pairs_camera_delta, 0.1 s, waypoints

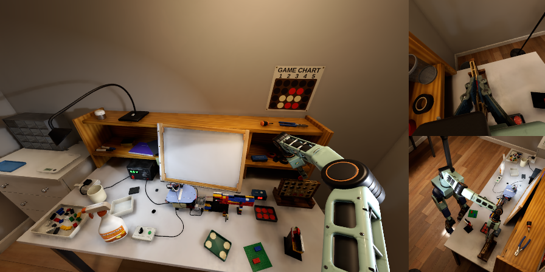R 564 221 775, 63 71 33, -10 49 -87, 5. Base. Head 22 30. Camera 825, 0 -86 -50

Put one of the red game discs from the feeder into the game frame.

position x=+6 y=+2 z=+8 rotation rx=+0.1 ry=+0.6 rz=-0.7 grip=-5 | base forward=+0 left=+0 turn_left=+0.0 | head pan=-0.2 tilt=+0.1
